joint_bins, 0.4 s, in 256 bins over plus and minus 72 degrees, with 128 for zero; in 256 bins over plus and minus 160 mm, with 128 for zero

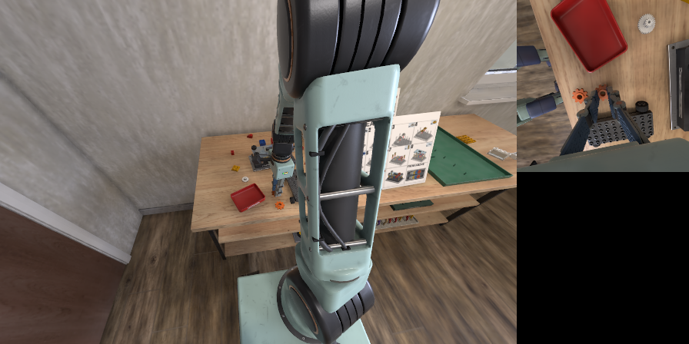R joints -21 18 -24 127 12 37 71, 399 -7 38, 0 0 -100, 99 12 0, 20. Torso joints 230. Base. Head -8 48. Camera -2 124 604, 66 -9 -74, -14 -99 0

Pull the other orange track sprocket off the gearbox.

129 130 129 128 129 126 127 20 128 128 128 128 128 128
